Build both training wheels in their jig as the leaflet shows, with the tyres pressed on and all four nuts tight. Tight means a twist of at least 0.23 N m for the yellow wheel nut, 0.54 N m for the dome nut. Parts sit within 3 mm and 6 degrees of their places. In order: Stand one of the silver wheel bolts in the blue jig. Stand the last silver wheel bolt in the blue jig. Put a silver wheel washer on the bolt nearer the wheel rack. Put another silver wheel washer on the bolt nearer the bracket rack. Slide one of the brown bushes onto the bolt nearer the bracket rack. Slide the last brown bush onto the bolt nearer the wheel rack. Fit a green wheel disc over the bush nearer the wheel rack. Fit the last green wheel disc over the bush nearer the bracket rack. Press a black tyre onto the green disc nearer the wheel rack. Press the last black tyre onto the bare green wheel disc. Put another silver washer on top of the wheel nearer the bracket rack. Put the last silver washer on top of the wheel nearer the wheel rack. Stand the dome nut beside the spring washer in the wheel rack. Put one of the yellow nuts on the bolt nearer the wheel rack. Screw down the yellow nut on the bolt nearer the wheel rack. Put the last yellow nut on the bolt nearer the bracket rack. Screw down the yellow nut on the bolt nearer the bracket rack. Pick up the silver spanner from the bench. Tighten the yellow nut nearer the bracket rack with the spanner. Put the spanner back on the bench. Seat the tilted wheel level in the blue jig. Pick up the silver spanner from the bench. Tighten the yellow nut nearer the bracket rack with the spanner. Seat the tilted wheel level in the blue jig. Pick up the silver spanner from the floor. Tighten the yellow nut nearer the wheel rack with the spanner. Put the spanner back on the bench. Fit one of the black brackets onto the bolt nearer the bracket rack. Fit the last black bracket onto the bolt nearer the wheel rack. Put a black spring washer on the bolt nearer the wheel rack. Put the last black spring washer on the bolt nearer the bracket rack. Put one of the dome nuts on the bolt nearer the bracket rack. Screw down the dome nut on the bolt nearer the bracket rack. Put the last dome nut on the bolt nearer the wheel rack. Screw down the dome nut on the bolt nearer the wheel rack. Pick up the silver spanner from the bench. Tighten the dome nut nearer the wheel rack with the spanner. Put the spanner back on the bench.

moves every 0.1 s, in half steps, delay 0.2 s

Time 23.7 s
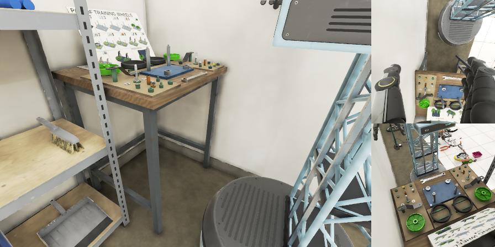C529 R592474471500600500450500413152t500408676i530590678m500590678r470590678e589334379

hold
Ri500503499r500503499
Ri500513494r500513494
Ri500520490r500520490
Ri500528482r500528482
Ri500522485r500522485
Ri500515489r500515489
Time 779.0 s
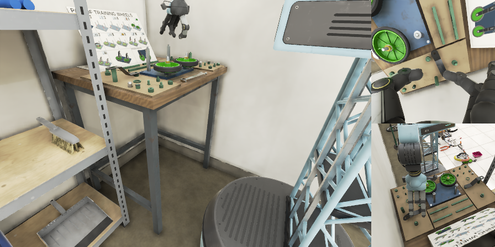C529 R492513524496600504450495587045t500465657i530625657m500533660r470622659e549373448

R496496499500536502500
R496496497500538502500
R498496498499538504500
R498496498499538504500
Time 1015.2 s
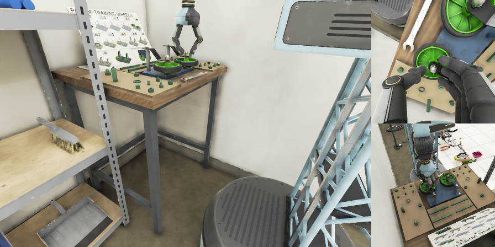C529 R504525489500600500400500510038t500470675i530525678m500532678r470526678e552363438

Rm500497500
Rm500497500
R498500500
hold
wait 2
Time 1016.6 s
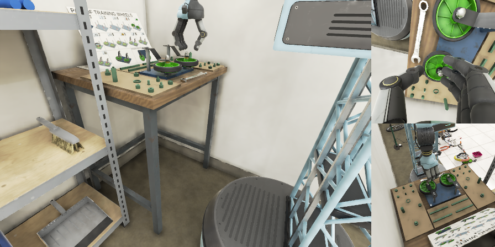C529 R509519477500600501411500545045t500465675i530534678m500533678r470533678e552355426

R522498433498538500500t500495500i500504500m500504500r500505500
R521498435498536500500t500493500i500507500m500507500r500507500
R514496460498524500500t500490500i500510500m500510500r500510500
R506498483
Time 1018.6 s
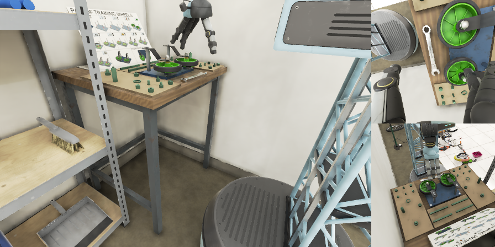C529 R514518461500600500444500583152t500411676i530625657m500586678r470625657e551350414

R498500500500610500500t500510500m500490500
R500500500502610500500t500508499m500490499
R500500498500610500500t500507499m500490499
R500500498500610500500t500506500m500490500
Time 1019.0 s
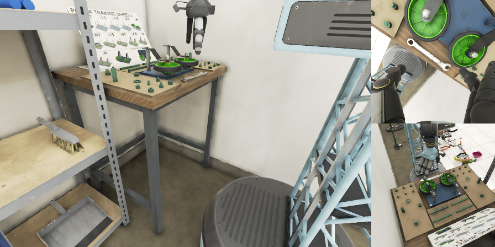C529 R514518461500600500519500598128t500423676i530625657m500574679r470625657e544351409

R500500500500610500500t500507500m500490500
R500500500500608498500t500507500m500489500
R498500500500608498500t500508500m500488500
R500500500500610498500t500509500m500488500
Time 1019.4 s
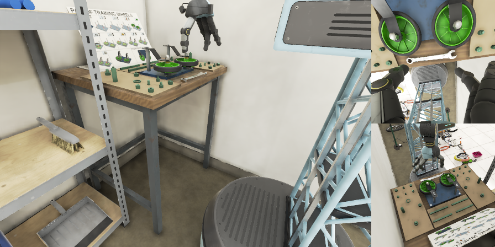C529 R514518461500600499583501556108t500430676i530625657m500561678r470625657e537352403

R500500500500610500500t500509500m500488500
R500500500500610500500t500509500m500488494e467510473
R500506500500588498500t500509500m500488489
R501520496500552498500t500509500m500489485
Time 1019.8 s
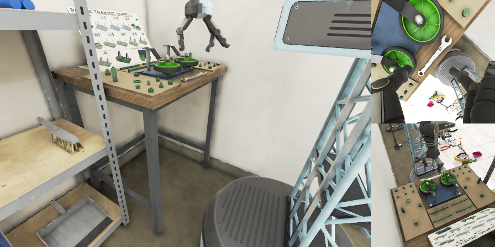C529 R514518461499600499598500481085t500439676i530625657m500547677r470625657e529354397

R501532494500524498500t500509500m500490487
R503536495500514498500t500509498m500490492
R501536494498512498500t500510493m500490497
R499534494498512498500t500511488m500494499
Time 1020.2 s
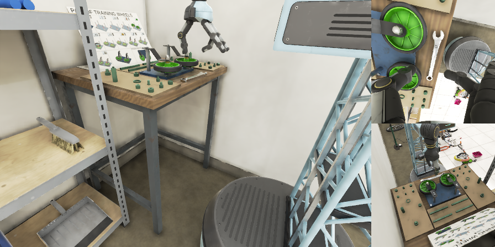C529 R514523460501600499589499455061t500448676i530625657m500532661r470625657e523358397

R501534494498512498500t500511484m500495500
R503532495498512498500t500511487m500497500
R503534496500510498500t500510492
R502536498500506500500t500508498
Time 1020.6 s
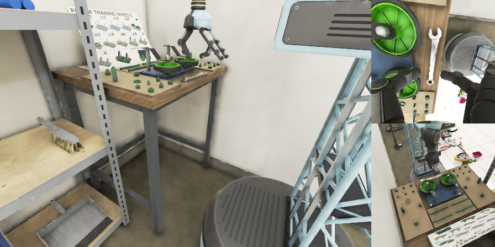C529 R514530459502600498585497447039t500463660i530625657m500525660r470625657e518362400

R502540500t500506500
R500540500t500505501
R498540500t500499500i500499500m500497499r500499501
R498540498t500499499i500496504m500495498r500496504
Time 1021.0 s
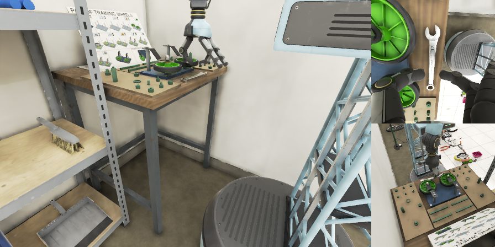C529 R515538459503600498583496445030t500471658i530625657m500524660r470625657e514367406

R500530498t500502500i500501499m500501500r500500499
R502516500m500502501r500501499
Ri500502498m500503501
hold
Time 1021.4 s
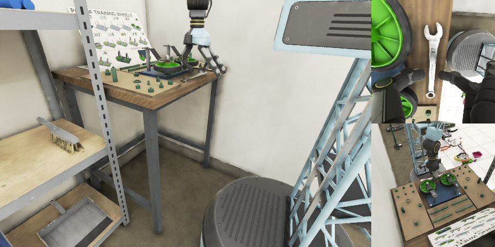C529 R514545458503600498583497445027t500472658i530624658m500523660r470623658e513371411

hold
hold
R500506500
R498512500
R498516500
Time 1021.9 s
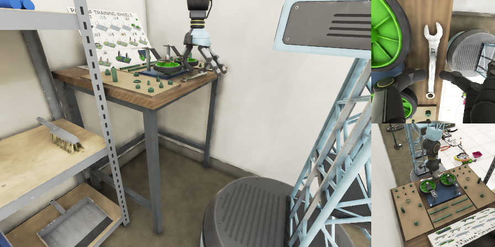C529 R515545458502600498583497445027t500473658i530625657m500524660r470625657e513371411

R500516500
R502512500
R500510500
R500506500
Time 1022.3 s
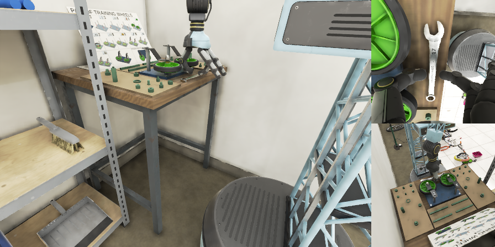C529 R514548458503600498583497445027t500473658i530625657m500524660r470625657e512373414

R500506500
R500506500
R500506500
R500504500
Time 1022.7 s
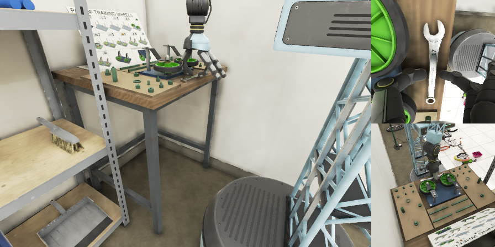C529 R514549458502600498583497445027t500473658i530625657m500524660r470625657e512374415

hold
hold
Rt500502500m500498500
Rt500505500m500495500
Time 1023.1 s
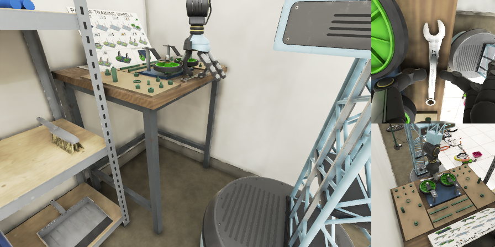C529 R514550458502600498583497445027t500474658i530625657m500524660r470625657e512374415

hold
Rt500504500m500495500
Rt500503500m500495500
Rt500503500m500495500
Rt500503500m500495500
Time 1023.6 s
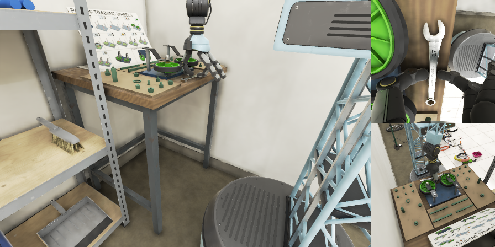C529 R514550458502600498583497445016t500478658i530625657m500518660r470625657e512374416

Rt500504500m500495500
Rt500499500m500499500
Rt500501499i500498502m500497498r500498502
Rt500502498i500493506m500495497r500494505
Rr500493506
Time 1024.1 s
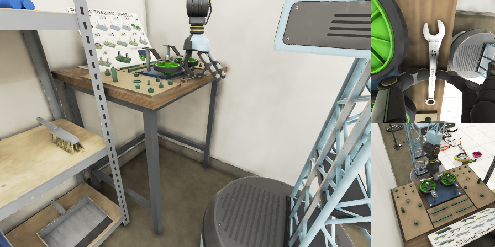C529 R514550458502600498583497445012t500480658i530624657m500515661r470625657e512374415

Rt500503499i500492506m500495498r500492506
Rt500503499i500492506r500492506
Ri500492506r500492506
Ri500492505r500492505
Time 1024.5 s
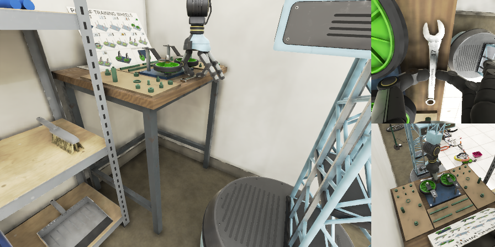C529 R514550458502600498583497445010t500481658i530616664m500514660r470616664e512374415

Ri500492505r500492505
Ri500492505r500493504
Ri500492504r500493504
Ri500494503r500493503
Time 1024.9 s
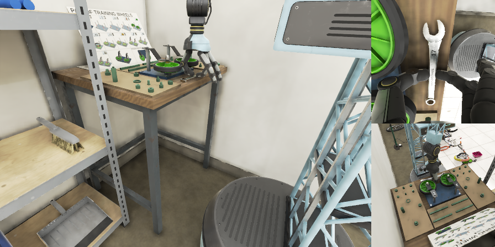C529 R514550458502600498583497445010t500481658i530606671m500514660r470607670e512374415

R500498500
R500494500
R500488500
R500484500
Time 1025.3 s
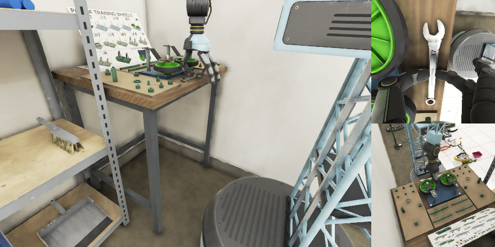C529 R514549458502600498583497445010t500481658i530600673m500514660r470599673e512374415

R500486500
hold
hold
hold
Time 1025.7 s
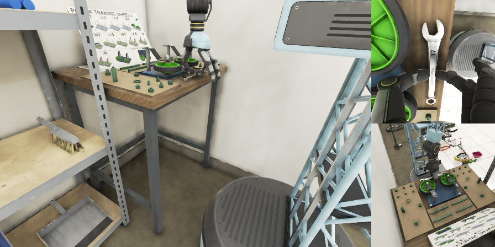C529 R514547458502600498583497445010t500481658i530600673m500514660r470599673e512372413

R500492500t500505498m500492496r500501500
R500486500t500507497i500498501m500489495r500499501
R500482500i500497502m500489494r500497502
R500482500i500496502m500488494r500496502
Ri500496502r500496502
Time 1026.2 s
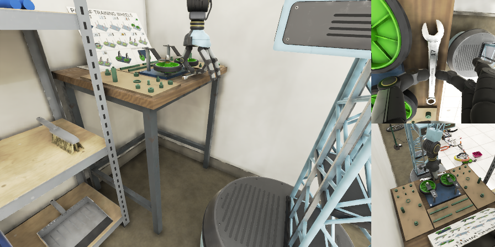C529 R514545458502600498583497445010t500481658i530599674m500514661r470599674e513371411

R500494500
hold
hold
hold
hold
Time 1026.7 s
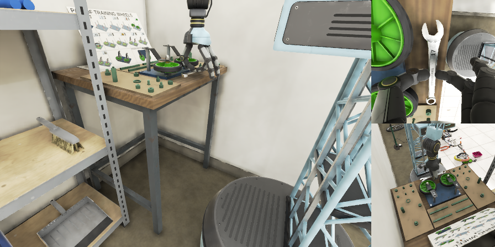C529 R514544458502600498583497445009t500481658i530596676m500514661r470595676e513370410

hold
R497462495495500493500e506482473
R494428491490496488500
R495426483492484490500
R501452474497472495500
R506468471498466498500
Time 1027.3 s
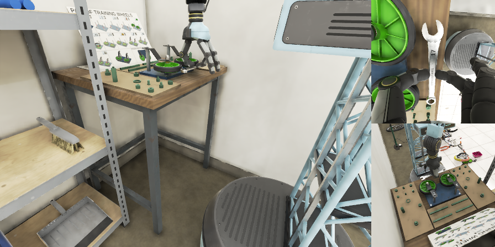C529 R514535457507600494584491447009t500481658i530595676m500514661r470595676e515365402

R506470471500464500500
R505480476500464500500
R505492485500464500500
R504498489500466498500
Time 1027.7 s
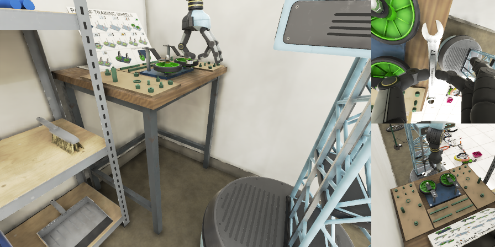C529 R515528451509599496594490468009t500481658i530595676m500514661r470595676e520359396

R506498489500466500500
R508498489500466500500
R510498492500466500500
R506498489500468500500
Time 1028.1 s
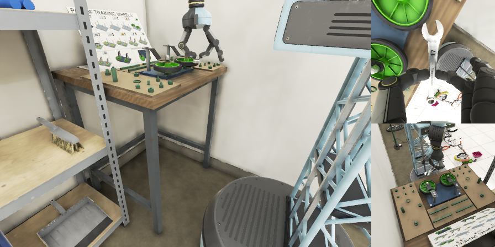C529 R516527449510599498599490493009t500481658i530595676m500514661r470595676e523357396

R506498489500468500500
R508498489500466500500
R508500489500466500500
R508498489500466500500
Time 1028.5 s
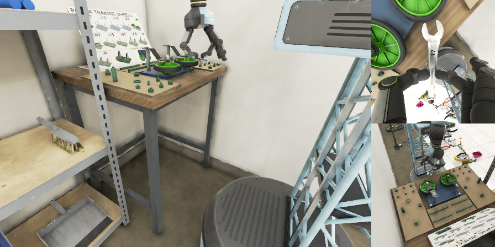C529 R518527447510599501598490516009t500481658i530595676m500514661r470595676e526355396

R506498491500466500500
R502500498500464500500
R499500504500462500500
R496500507500462500500
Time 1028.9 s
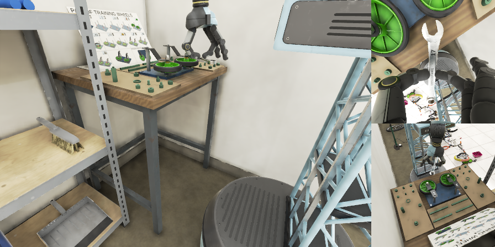C529 R519527445510599503591490540009t500481658i530595676m500514661r470595676e529354396

R496500507500462500500
R496500507500462500500
R496500509500462500500
R496500509500462500500
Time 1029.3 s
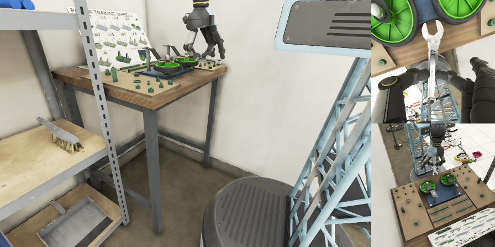C529 R518528447509599506577490563009t500481658i530595676m500514661r470595676e531353398

R496500509500460500500
R496502507500460500500
R494502507500462500500
R490502510500464500500
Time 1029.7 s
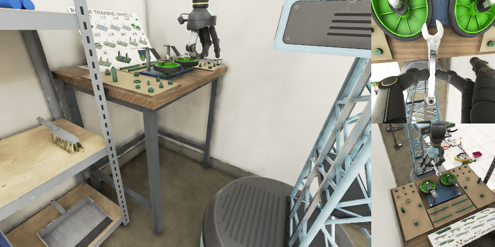C529 R518528449507599508556489582009t500481658i530595676m500514661r470595676e533353401

R483502515500464500500
R480504516500464502500
R480504516500466502500
R484502511500478500500i500499500m500488492
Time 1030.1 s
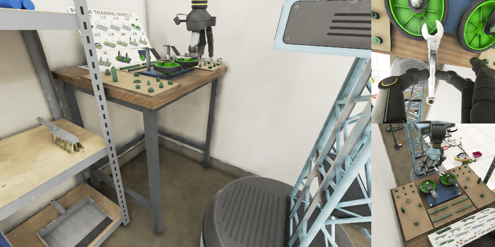C529 R515528451505599510532489594009t500481658i530595676m500514661r470595676e534354405

R485500505
R488502500
R492502500
hold
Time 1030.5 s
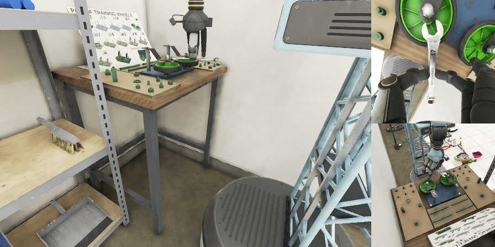C529 R511529453504599510520489597009t500481658i530594676m500514661r470595676e533355406

R496498499
hold
hold
R500500500
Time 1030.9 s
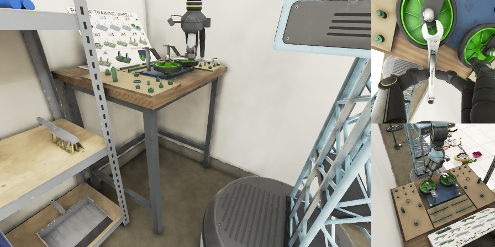C529 R510529453504599510520489597009t500481658i530594676m500514661r470595676e533355406

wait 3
R500500498500498502500
R499500496
R499500496502500502500
R498500498
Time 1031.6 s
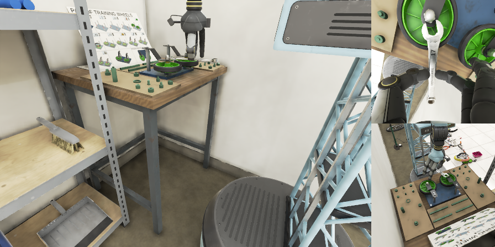C529 R510530453503599510519490598009t500481658i530594676m500514661r470595676e533355407

hold
hold
R498500500
R496500499
